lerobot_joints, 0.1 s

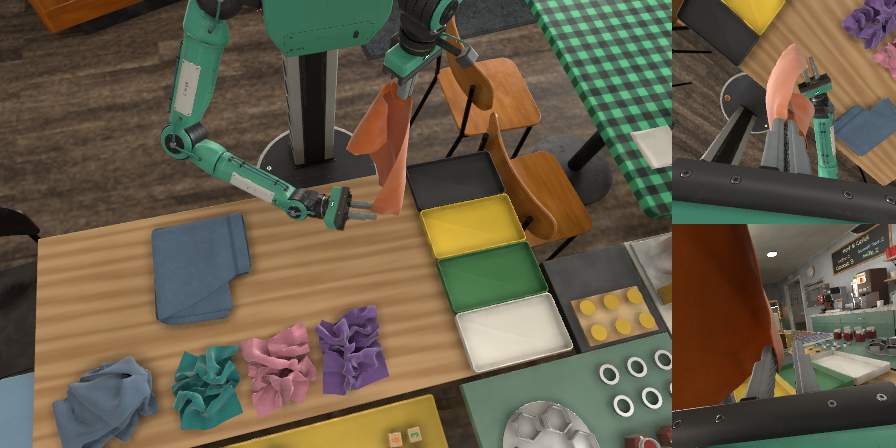R joints 23 29 -58 93 7 26 -151, 559 20 207, 44 86 26, 89 -46 0, 18. L joints 147 19 -123 99 -38 79 88, 493 60 596, -1 0 -100, 50 -86 0, 2. Torso joints 782. Base. Camera 1034 -239 1293, -39 13 -91, 25 97 3
{"right_j1.pos": 23.5, "right_j2.pos": 29.4, "right_j3.pos": -58.0, "right_j4.pos": 92.9, "right_j5.pos": 7.0, "right_j6.pos": 25.9, "right_j7.pos": -150.8, "right_grip.pos": 16, "left_j1.pos": 147.4, "left_j2.pos": 19.2, "left_j3.pos": -122.9, "left_j4.pos": 99.1, "left_j5.pos": -37.8, "left_j6.pos": 79.5, "left_j7.pos": 88.4, "left_grip.pos": 2, "t1.pos": 781.9, "forward.pos": 0.0, "left.pos": 0.0, "turn_left.pos": 0.0}

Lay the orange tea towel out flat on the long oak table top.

{"right_j1.pos": 23.5, "right_j2.pos": 29.4, "right_j3.pos": -58.0, "right_j4.pos": 92.9, "right_j5.pos": 7.0, "right_j6.pos": 25.9, "right_j7.pos": -150.7, "right_grip.pos": 14, "left_j1.pos": 147.4, "left_j2.pos": 19.2, "left_j3.pos": -122.9, "left_j4.pos": 99.1, "left_j5.pos": -37.8, "left_j6.pos": 79.5, "left_j7.pos": 88.4, "left_grip.pos": 3, "t1.pos": 781.9, "forward.pos": -0.1, "left.pos": 0.0, "turn_left.pos": 0.0}
